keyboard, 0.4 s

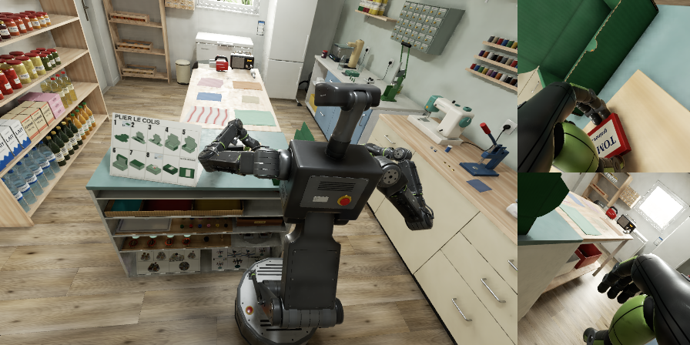R 629 688 1049, -23 91 35, -50 -42 76, 47, tips 15 16 125, 21 77 125, 4 78 125, -12 78 121, -28 80 109. L 64 812 1118, 5 99 12, -99 3 16, 47, tips 15 -16 124, 24 -78 125, 6 -78 125, -10 -41 57, -22 -41 52. Base. Camera 1701, 8 63 77, 99 -12 0

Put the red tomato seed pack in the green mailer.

L> d4 r36 w1 x15 index 0 1 1 ring 0 -1 -1 little -1 -1 -1
